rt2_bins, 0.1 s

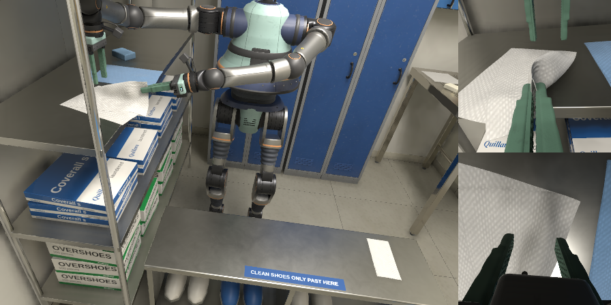R 438 -526 1114, 0 0 -100, -100 8 0, 48. L 455 -367 1099, 9 -96 -25, -100 -9 0, 2. Camera 1379 -42 1541, -82 -2 -58, -10 99 9

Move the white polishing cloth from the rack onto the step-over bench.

0 128 126 128 128 128 128 101 128 128 128 128 128 128 255
